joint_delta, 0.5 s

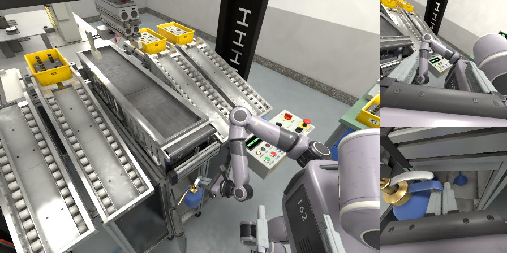R joints 101 29 -129 129 -150 101 141, 453 -223 784, 78 -39 -48, -48 -87 -8, 6. L joints 80 31 -19 111 -56 71 6, 294 74 1211, -15 -98 -13, -98 13 17, 94. Torso joints 222. Camera 473 218 1568, 5 -71 -70, -99 -10 2

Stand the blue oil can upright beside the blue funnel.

R274404501321512599674494 L501501499500501499499500
